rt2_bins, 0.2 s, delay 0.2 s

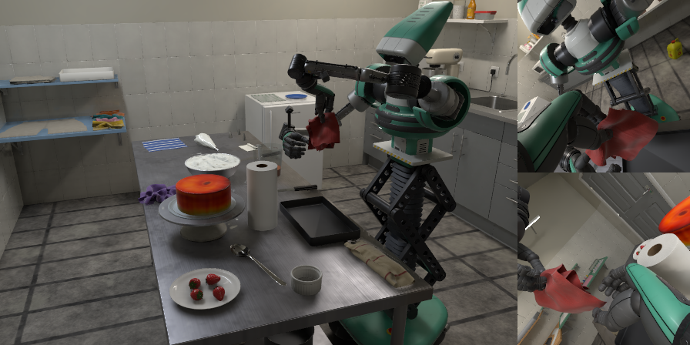R 469 52 1130, -42 91 -3, 91 42 0, 30, tips 15 25 124, 21 70 125, 4 70 125, -12 70 122, -28 72 109. L 431 114 1237, -8 -3 -100, 93 34 -9, 0, tips 15 -37 125, 20 -51 126, 4 -50 127, -13 -47 122, -28 -49 109. Base. Camera 1142 1490 1594, -30 -89 -34, -95 33 -1

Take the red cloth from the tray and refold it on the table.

0 127 132 128 128 128 128 177 128 128 128 128 128 128 128 128 128 128 128 128 128 128 128 128 128 128 128 128 128 255 128 128 128 128 128 128 128 128 128 128 128 128 128 128 128 128 128 128
